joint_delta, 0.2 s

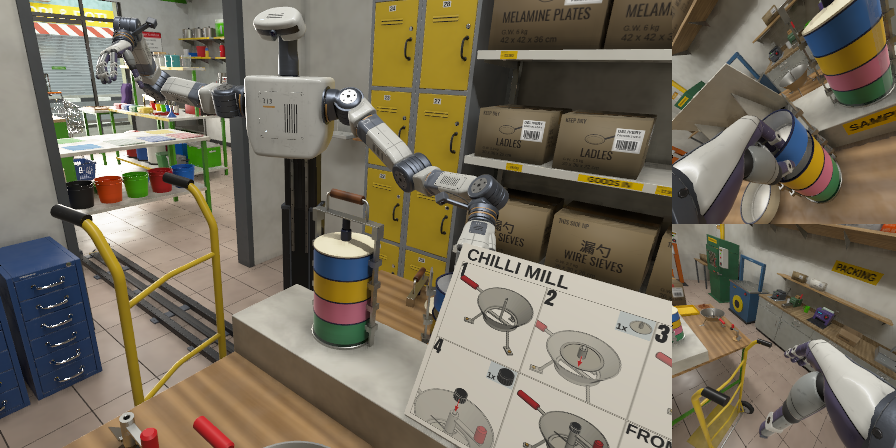R joints 72 107 -31 119 115 -70 31, 385 -384 587, 20 36 -91, 98 -4 20, 96, tips 15 -12 123, 21 106 124, 4 106 125, -13 107 122, -28 104 102. L joints 42 43 9 44 63 -63 -53, 650 604 204, 23 -6 -97, -95 18 -23, 0, tips 16 -38 125, 22 -55 126, 5 -51 123, -12 -50 122, -28 -59 109. Torso joints 836. Base. Camera 1531 521 638, -92 -21 -34, -23 97 2

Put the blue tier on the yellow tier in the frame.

R501502498500502501499500i500500500m500500500r500500500 L495493504484505515479500t499476490i498516494m500501499r501506497l500500500 B500500500
